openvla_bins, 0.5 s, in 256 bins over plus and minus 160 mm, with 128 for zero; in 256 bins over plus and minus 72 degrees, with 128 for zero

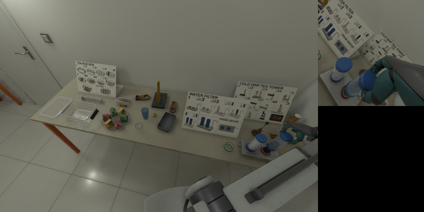R 730 172 754, 0 67 74, -4 -74 67, 51, tips 15 13 122, 24 79 123, 6 79 123, -8 29 64, -17 31 56. Base. Head -2 48. Camera 914, 0 -67 -74

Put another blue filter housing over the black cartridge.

128 150 154 128 128 128 100 128 128 128 128 128 128 128 128 128 128 128 128 128 128 128 128 128 128 128 128
